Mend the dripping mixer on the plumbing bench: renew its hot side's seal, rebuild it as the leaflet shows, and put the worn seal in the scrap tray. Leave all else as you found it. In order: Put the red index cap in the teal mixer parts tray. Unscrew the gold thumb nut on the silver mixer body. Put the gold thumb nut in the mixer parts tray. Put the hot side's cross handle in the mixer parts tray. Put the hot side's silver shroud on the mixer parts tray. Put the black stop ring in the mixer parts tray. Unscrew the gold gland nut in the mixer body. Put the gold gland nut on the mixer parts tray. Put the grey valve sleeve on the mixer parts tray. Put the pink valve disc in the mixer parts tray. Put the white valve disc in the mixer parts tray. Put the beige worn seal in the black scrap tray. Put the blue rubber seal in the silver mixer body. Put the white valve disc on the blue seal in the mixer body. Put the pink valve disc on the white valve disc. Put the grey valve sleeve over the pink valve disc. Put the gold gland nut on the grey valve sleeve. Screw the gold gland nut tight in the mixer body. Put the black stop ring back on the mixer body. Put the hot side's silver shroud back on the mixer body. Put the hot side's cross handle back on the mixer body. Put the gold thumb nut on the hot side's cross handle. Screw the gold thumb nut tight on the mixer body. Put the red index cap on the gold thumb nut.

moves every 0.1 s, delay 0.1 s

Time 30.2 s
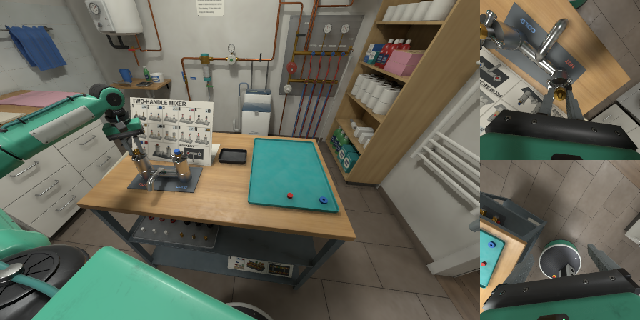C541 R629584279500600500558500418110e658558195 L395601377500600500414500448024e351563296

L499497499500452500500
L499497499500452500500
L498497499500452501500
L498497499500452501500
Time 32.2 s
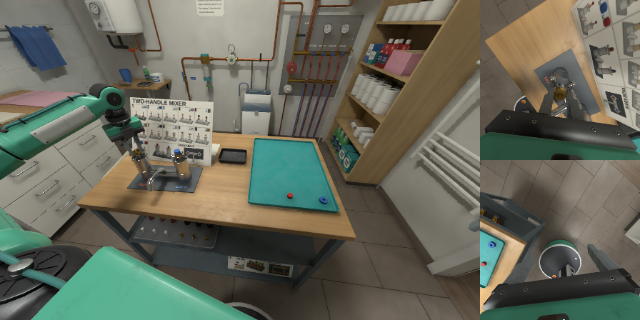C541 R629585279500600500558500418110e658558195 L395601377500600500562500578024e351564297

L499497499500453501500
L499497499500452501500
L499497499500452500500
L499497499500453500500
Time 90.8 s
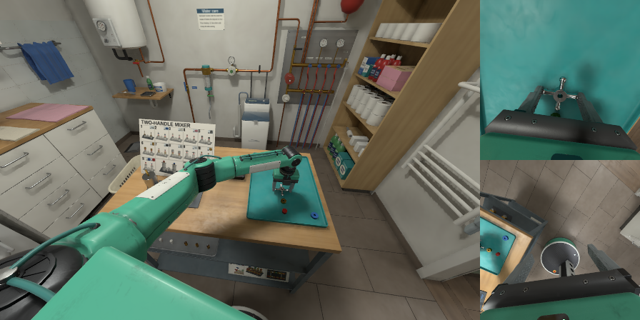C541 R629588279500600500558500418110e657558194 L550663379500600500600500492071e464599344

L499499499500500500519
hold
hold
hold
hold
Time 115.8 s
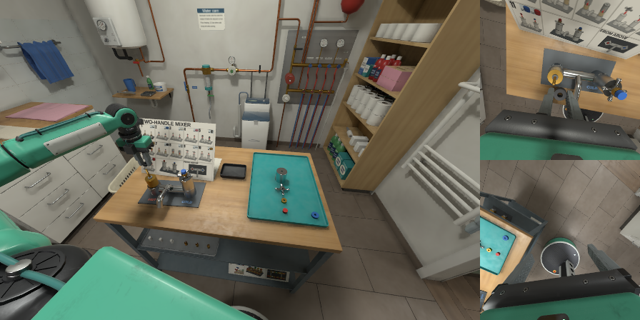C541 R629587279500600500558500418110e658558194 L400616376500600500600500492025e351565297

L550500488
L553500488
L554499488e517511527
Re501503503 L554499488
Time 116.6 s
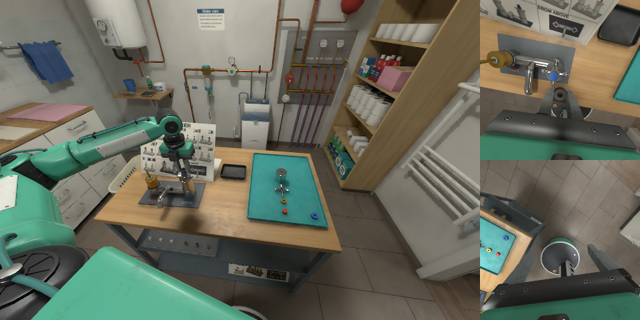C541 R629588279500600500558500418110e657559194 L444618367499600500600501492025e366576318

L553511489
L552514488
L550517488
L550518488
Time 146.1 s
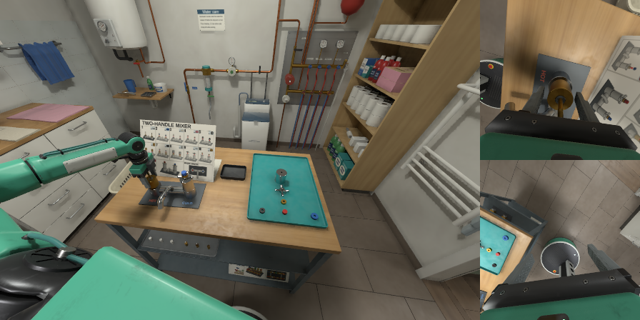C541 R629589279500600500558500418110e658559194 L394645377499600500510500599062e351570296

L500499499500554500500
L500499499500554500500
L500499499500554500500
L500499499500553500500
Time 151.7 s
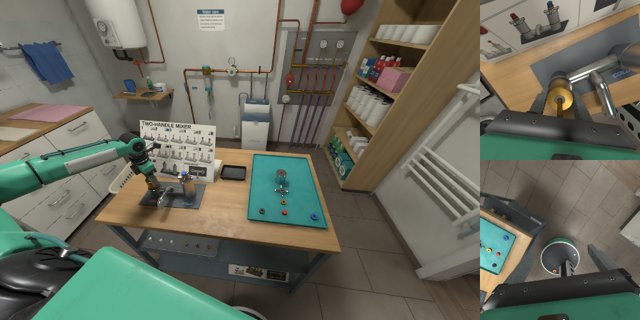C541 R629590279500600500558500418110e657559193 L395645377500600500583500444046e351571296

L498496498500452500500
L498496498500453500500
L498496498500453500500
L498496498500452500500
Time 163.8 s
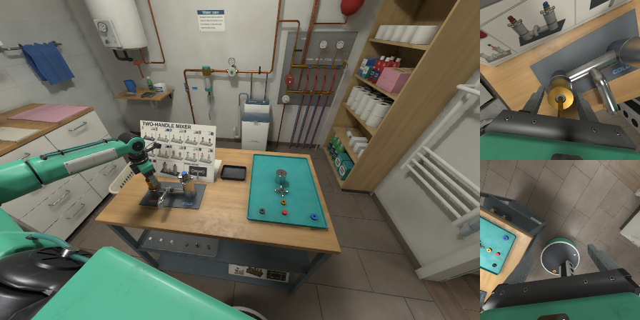C541 R629590279500600500558500418110e658559194 L394645377500600500567500426062e351571296

L500499499500554501500
L500499499500554500500
L500499499500554500500
L500499499501553500500
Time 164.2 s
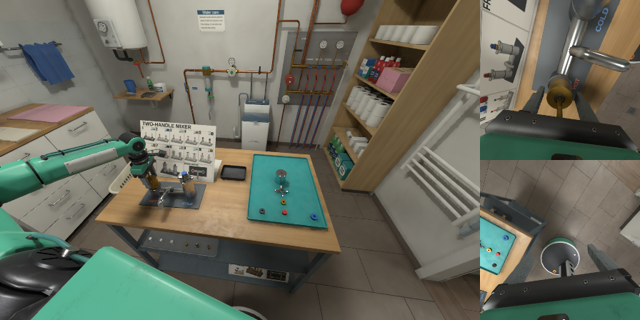C541 R629590279500600500558500418110e658559194 L394645377500600500494500400062e351572297

L500499499501553500500
L500499499500554500500
L500499499500554500500
L500499499500553500500
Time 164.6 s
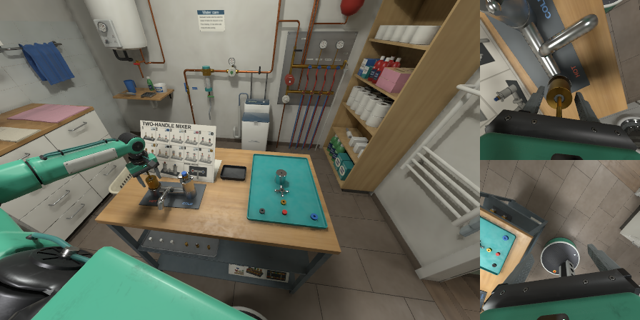C541 R629590279500600500558500418110e658559194 L394645377500600500425500434062e351571296

L499499499500552500500
L500499499500543500500
L500499499500531500500
L500499499500516500500
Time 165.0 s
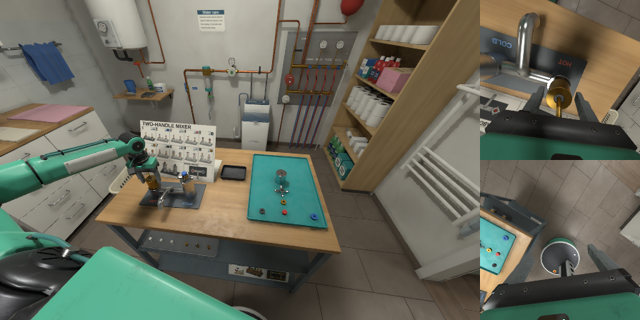C541 R629590279500600500558500418110e658559194 L394645377500600500400500502062e351572296

L500499499500505500500
hold
L500499499501500500493
hold
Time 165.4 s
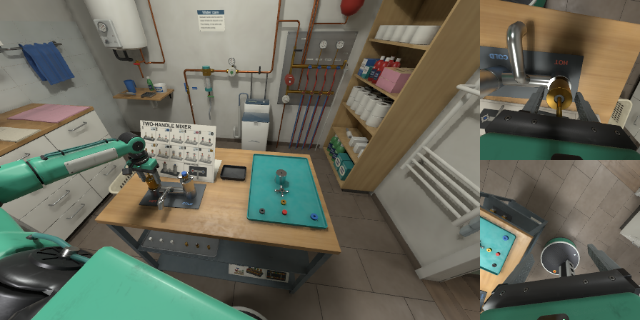C541 R629590279500600500558500418110e658559194 L394645377500600499401500516062e351572297

L500499499500500500493
hold
L500499499500500500493
hold
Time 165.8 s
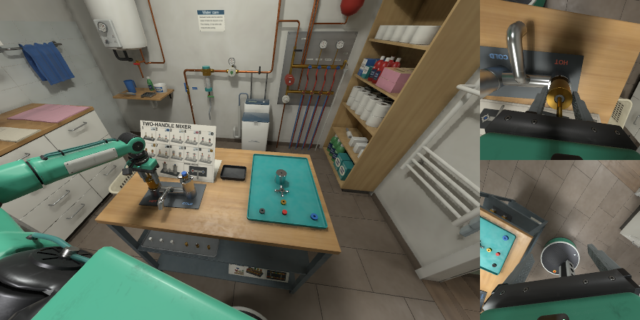C541 R629590279500600500558500418110e658559194 L394645377500600500401500516048e351572296

hold
L499498499
L499497499500498500493
L499497499500490500500
L499497499500480500500
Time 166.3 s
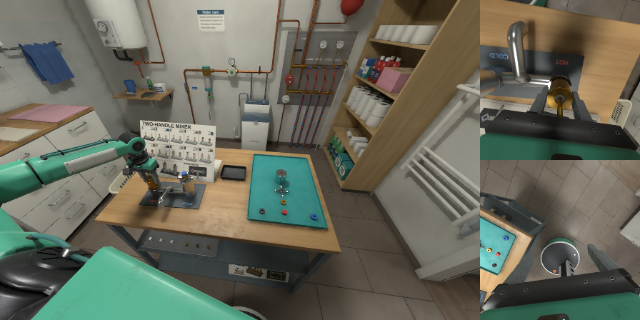C541 R629590279500600500558500418110e658559193 L395645377500600500401500514046e351571296

L499497499500467500500
L499496499500458500500
L499496499500453500500
L499496499500452500500
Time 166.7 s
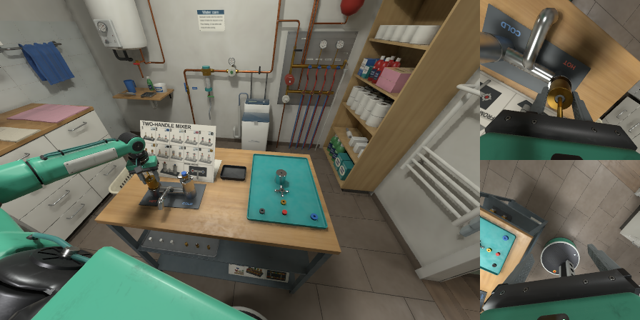C541 R629590279500600500558500418110e658559193 L395645377500600500407500464046e351571296

L499496499500452500500
L499498499500453500500
L500499499500453500500
L500499499500453500500
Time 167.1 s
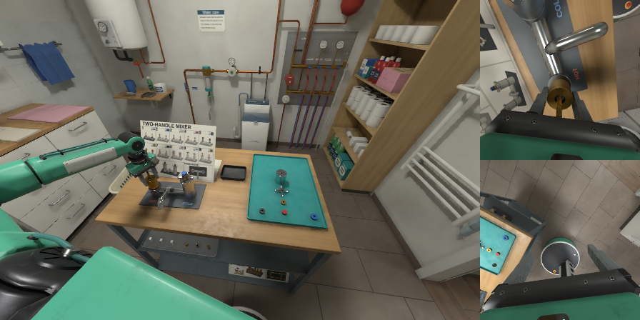C541 R629590279500600500558500418110e658559193 L394644377501600500452500412046e351571296

L500498499500453501500
L500498499500454500500
L500498498500454500500e500498501
L499498498500453500500
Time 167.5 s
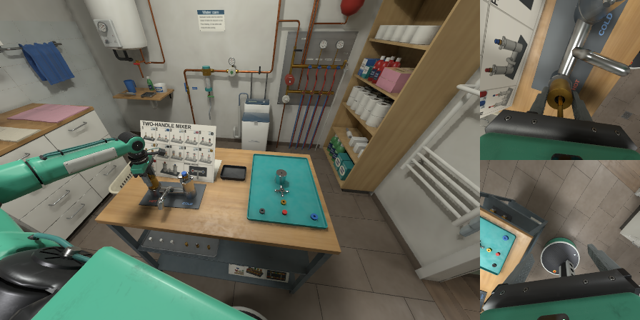C541 R629590279500600500558500418110e658559193 L394644377501600500520500402046e351572296

L500498499500453501500
L500498499500453500500
L500498499500453500500
L500498499500453500500
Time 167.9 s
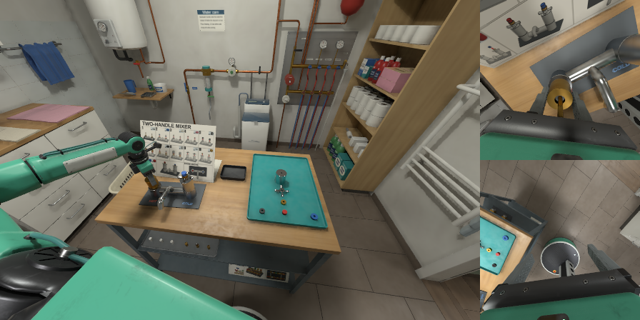C541 R629590279500600500558500418110e658559193 L394644377500600500578500438046e351571296

L500498499500453500500
L500498499500453500500
L500498498500453500500
L500499498500453500500
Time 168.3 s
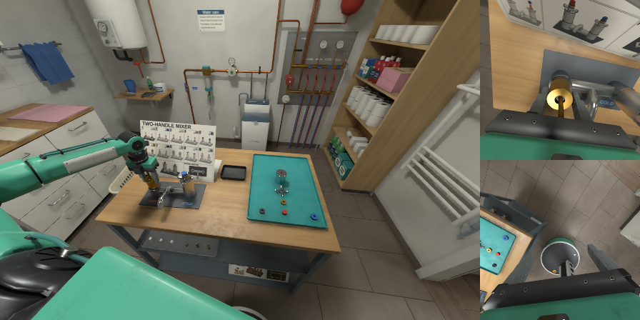C541 R629590279500600500558500418110e658559193 L394644377500600500600500503046e351571296

L500499499501453500500
L500498499501454500500
L499498499500454500500
L499498499500453500500
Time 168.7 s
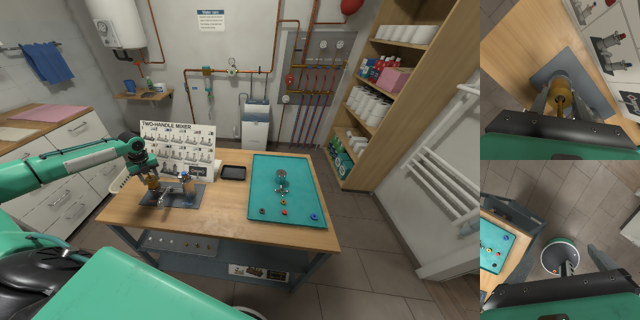C541 R629590279500600500558500418110e657559193 L394644377500600500575500566046e351571296

L499499499500453500500
L499499498500453501500
L499498498500453501500
L499498499500453500500
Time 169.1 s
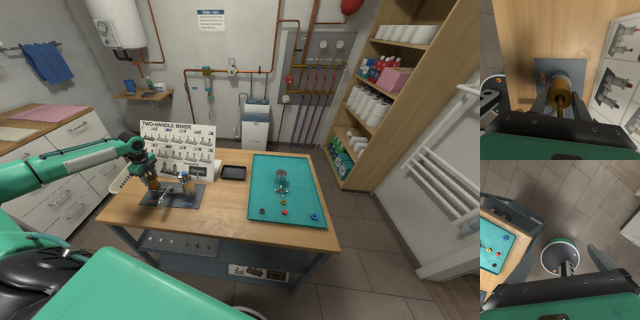C541 R629590279500600500558500418110e657559193 L395644377500600500515500599046e351571296

L499498499500453500500
L499498498500455501500
L499498498500463501500
L499499498500473500500
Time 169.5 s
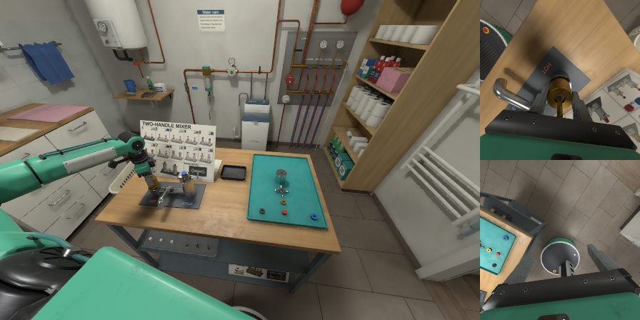C541 R629590279500600500558500418110e658559193 L394644377500600500450500587046e351571296

L500499499500486500500
L500498499500495500500
hold
hold
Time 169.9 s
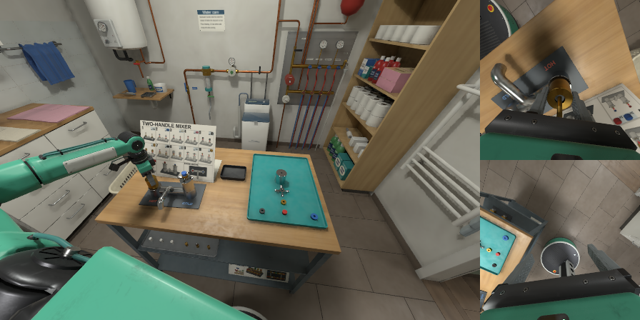C541 R629590279500600500558500418110e658559193 L394644377500600500434500576046e351571296

L500496499
L500494499
L500492499
L500491499
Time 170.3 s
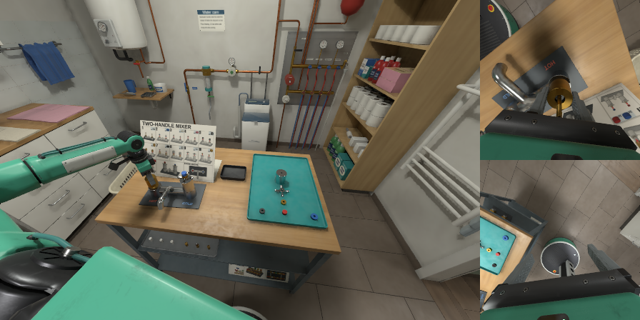C541 R629590279500600500558500418110e658559193 L394643377500600500435500576046e351571296

L500490499
L501490499
L501491499
L500491498
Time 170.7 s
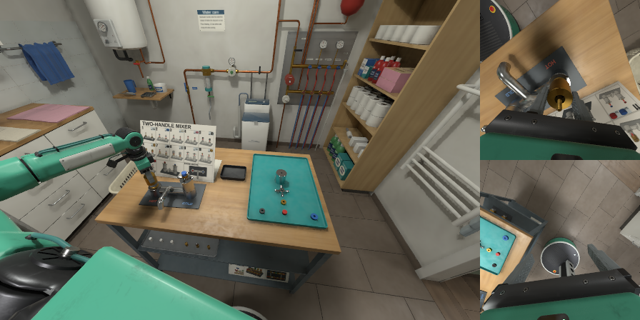C541 R629590279500600500558500418110e658559194 L395639377500600500435500576046e351570296

L500491498
L500491499
L500491499
L500491499
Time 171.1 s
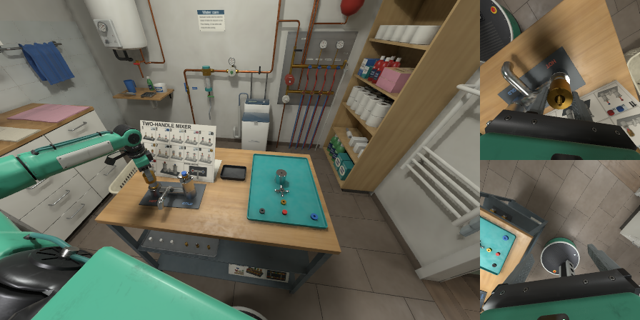C541 R629590279500600500558500418110e658559194 L394636377500600500435500576046e351569296

L500492499
L500493499
L500495499
hold
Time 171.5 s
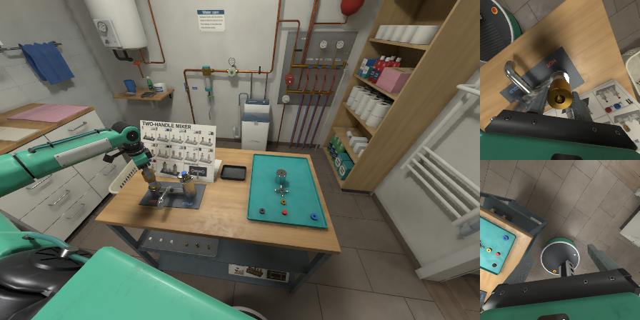C541 R629590279500600500558500418110e658559194 L394633377500600500435500576046e351568295

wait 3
L501498498
L502498498
hold
hold
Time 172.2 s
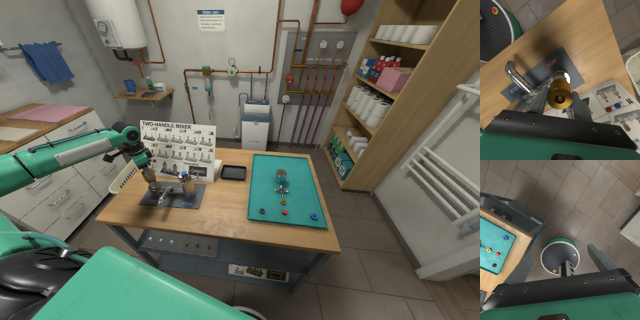C541 R629590279500600500558500418110e658559194 L395633377500600500435500576046e351568295

hold
L500494499500507500500
L500489499500515500500
L501482498500518500500
L501477498500517500500
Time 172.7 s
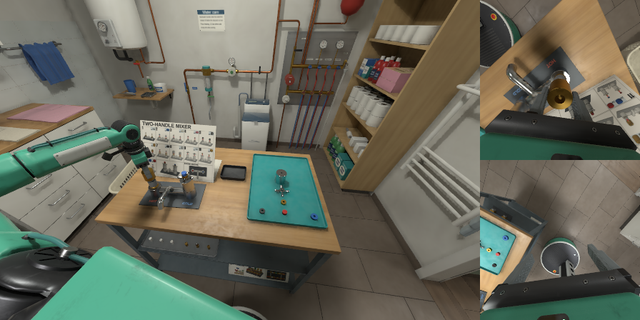C541 R629590279500600500558500418110e658559193 L395631377500600500443500582046e351568295

L500474498500517500500
L500474498500518500500
L501474499500518500500
L503475499500517500500
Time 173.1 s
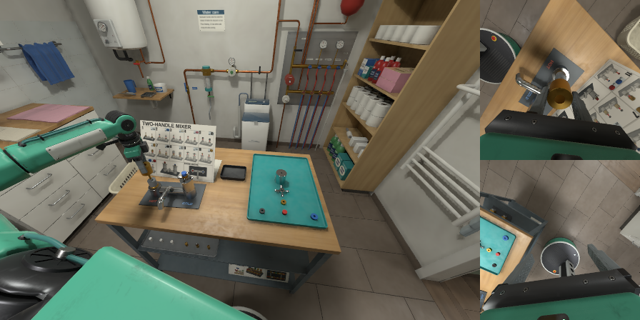C541 R629590279500600500558500418110e658559194 L395622377500600500467500594046e350566295

L509480498500517500500
L517485497500517500500
L529493496500517500500e509517515
L539497495500517500500
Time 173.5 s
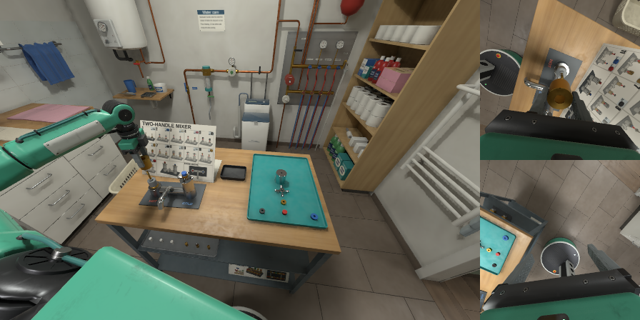C541 R629590279500600500558500418110e658559194 L399613376500600500492500600046e351569297

L547499494500518500500
L551499494500518500500
L553498494500517500500e525527531
L554499493500517500500e525516531
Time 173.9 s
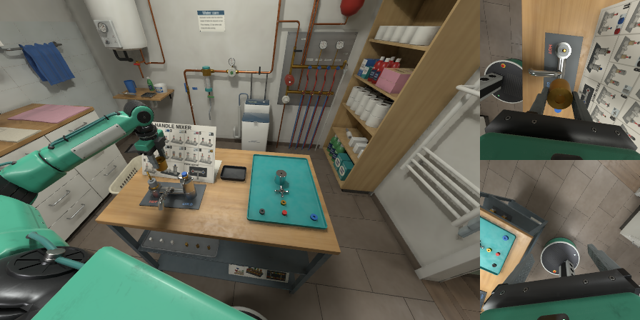C541 R629591279500600500558500418110e658559193 L418614375499600500518500598046e358581307

L554499493500517500500e526509530
L553500493500517499500e526502530
L553503493500518499500e527500529
L553505493500518499500e529500529
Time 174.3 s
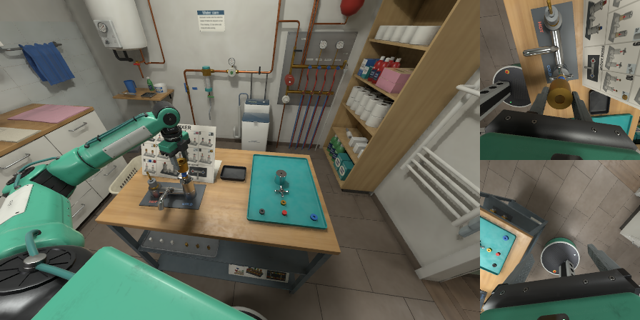C541 R629590279500600500558500418110e657559193 L441614372499600500543500590046e369585320

L553508494500517500500e532502529
L552512494500517500500e533501528
L551514495500517499500
L550516495500517499500
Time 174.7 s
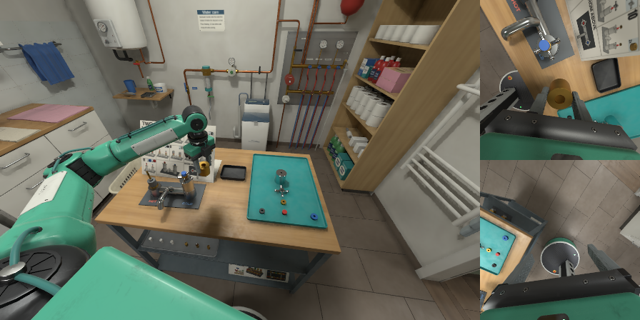C541 R629590279500600500558500418110e657559193 L464617370499600500565501576046e382584332

L549519494500517499500
L549519494501518500500e540512518
L549519494501518500500
L550518495500517499500
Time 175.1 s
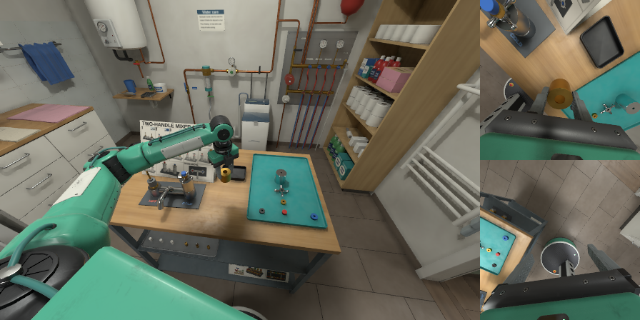C541 R629590279500600500558500418110e657559193 L485626368499600500582501557046e399590341

L549518494500517499500
L548518495500517500500
L547519495500518500500
L545520495500518499500e541506506
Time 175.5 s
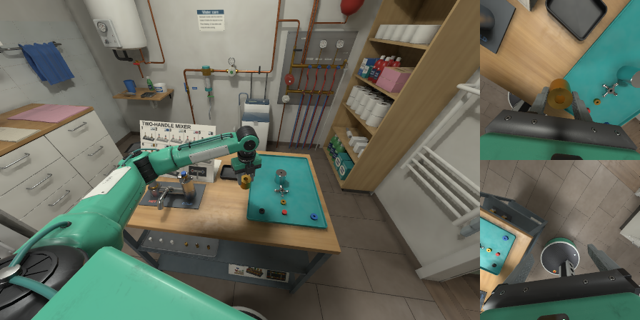C541 R629590279500600500558500418110e657559193 L507634366499600500594501534046e418595346

L536526495501517499500
L526531497501517499500
L513532498500517499500
L504528499500516500500
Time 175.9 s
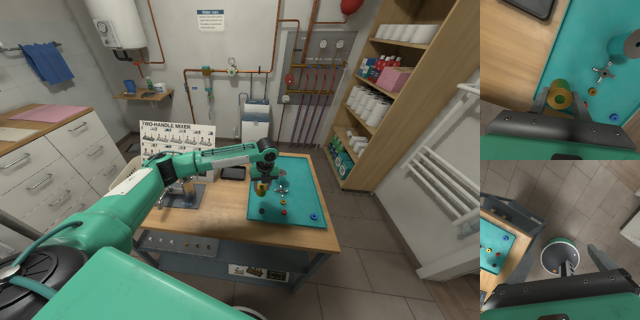C541 R629590279500600500558500418110e657559193 L523646365499600500600501508046e432598347

L499522499500510500500
L498516499
L498509499
L498504499
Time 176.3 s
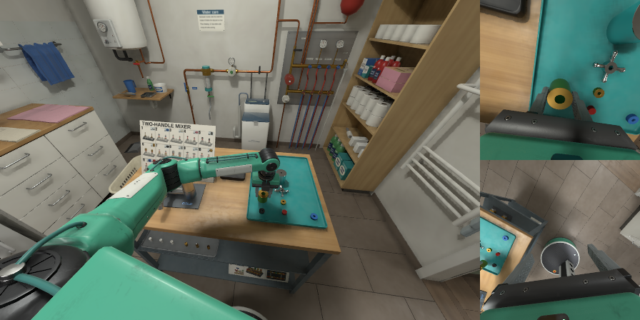C541 R629590279500600500558500418110e657559193 L525656365500600500600500493046e433602346

L499502499
L499503499
L499503499
L499502499
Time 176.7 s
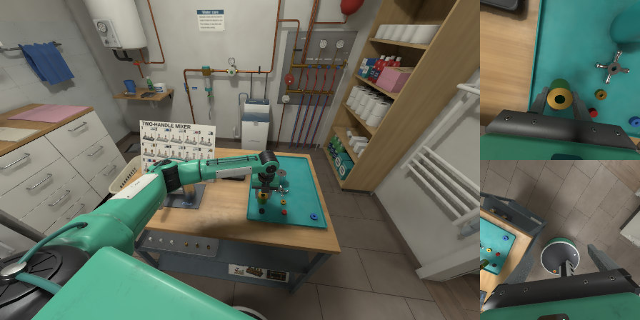C541 R629590279500600500558500418110e657559193 L524658365500600500600500493046e433603345

L499501499
L498501500
L498500500
hold
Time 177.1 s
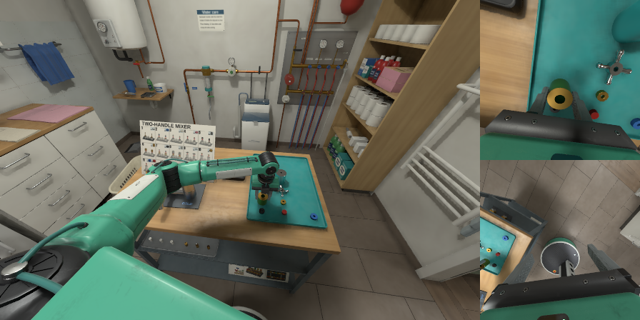C541 R629590279500600500558500418110e657559193 L524660365500600500600500493046e433604345

hold
hold
hold
L498498500
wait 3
L499499499500500500520
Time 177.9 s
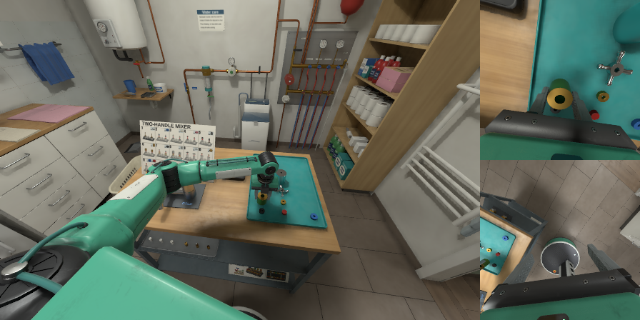C541 R629590279500600500558500418110e657559193 L524660365500600500600500493046e433604345

hold
hold
hold
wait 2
L499495499
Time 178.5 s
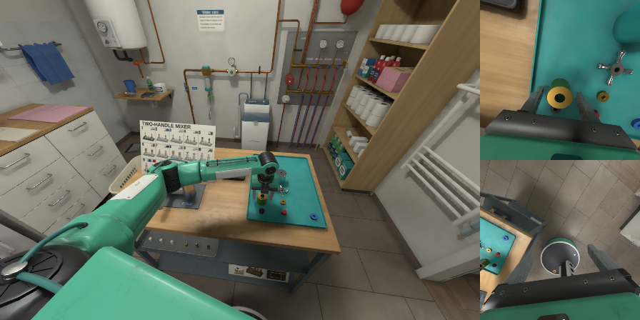C541 R629590279500600500558500418110e657559193 L524660365499600500600501493066e433604345

L499490499
L499481500e500489504
L498472499
L496465499
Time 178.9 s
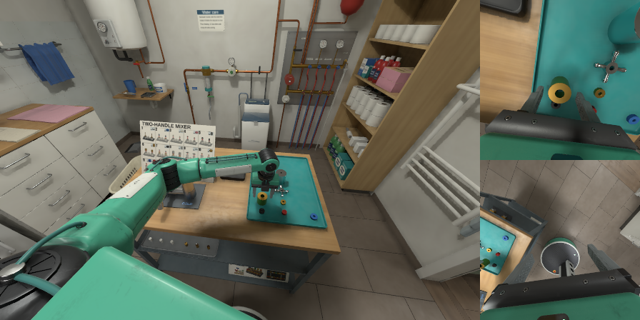C541 R629590279500600500558500418110e657559193 L524654365500600500600500493066e433602346

L491462500
L481464501
L470470502
L459477503
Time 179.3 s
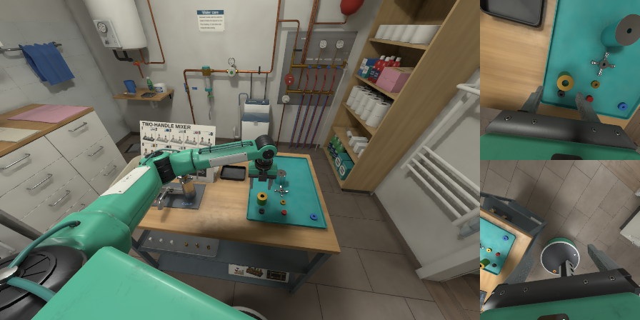C541 R629590279500600500558500418110e657559193 L519639365500600500600500493066e429596348

L450482504500500500494e456488495
L446485505
L446486505
L446487505
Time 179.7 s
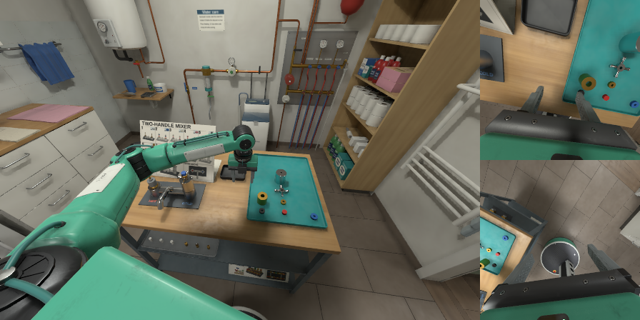C541 R629590279500600500558500418110e657559193 L498631367500600501600500493066e411590345

L446486504500500500496
L445485505
L445485505e458483479
L445486505
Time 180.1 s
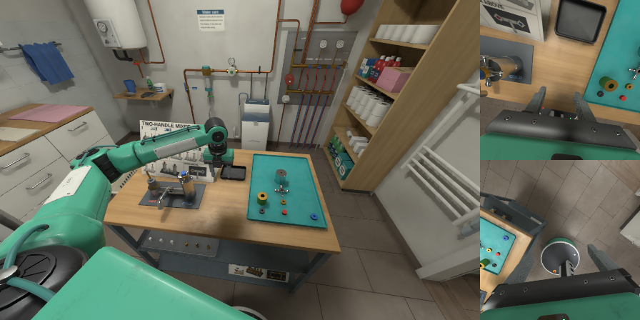C541 R629590279500600500558500418110e657559193 L475626369500600501600500493056e391586338

L446487505
L445490505
L445493505
L445494505
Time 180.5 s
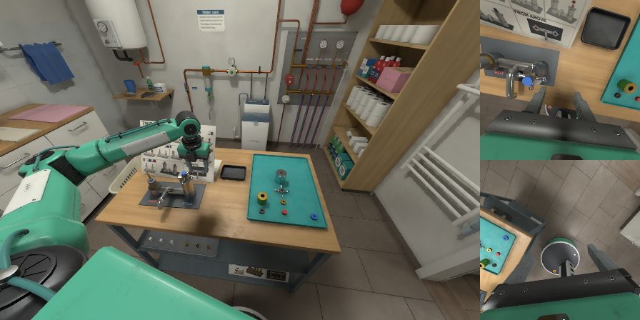C541 R629590279500600500558500418110e657559193 L452621372500600501600500493056e374579326

L446495505
L446497505
L445499504
L445500504
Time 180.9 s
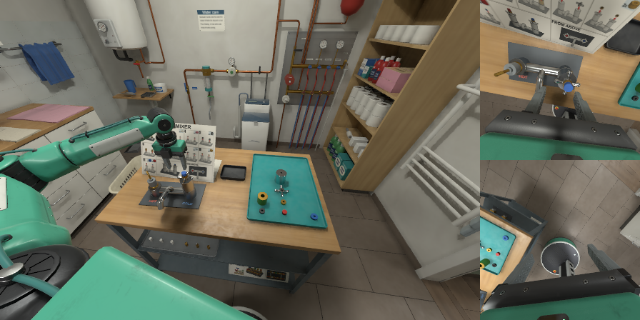C541 R629590279500600500558500418110e657559193 L429620374500600501600500493056e361573313

L445500504
L448499504
L452499504
L460502503
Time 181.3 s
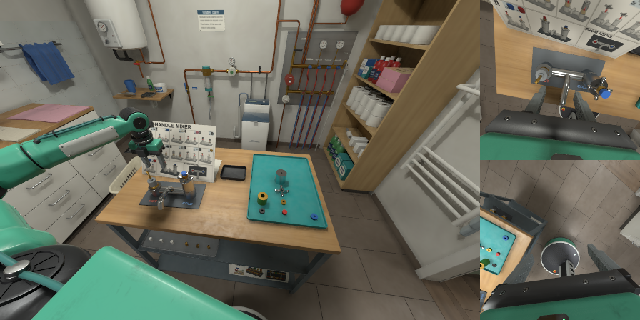C541 R629590279500600500558500418110e658559194 L406620376500600501600500493056e353567301

L470507501
L482513501
L491519500
L497521500
